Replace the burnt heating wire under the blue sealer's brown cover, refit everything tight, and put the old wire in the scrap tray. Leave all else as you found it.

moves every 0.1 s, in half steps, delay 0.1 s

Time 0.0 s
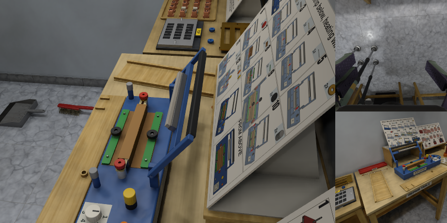C540 R337609288500600500478500402120e262589318

hold
B501501500
B503505501
B507509501
B510514502
B514519502
B517523503
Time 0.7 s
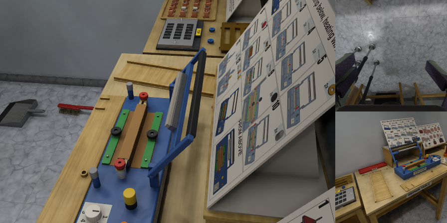C540 R340609292500600500479500402120e265589321

B519526503
B521530504
B524533504
B526536504
B528538505
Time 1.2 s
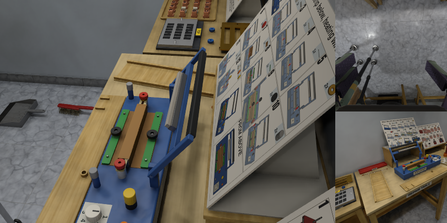C540 R355609305500600500480500402120e280589333

B529540505
B530542505
B531543505
B531542506
B531542505
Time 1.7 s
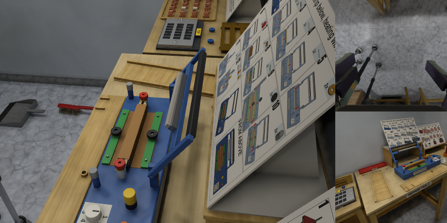C540 R378609326500600500482500402120e302589353

B530542505
B530542505
B529541505
B528539505
B526536505
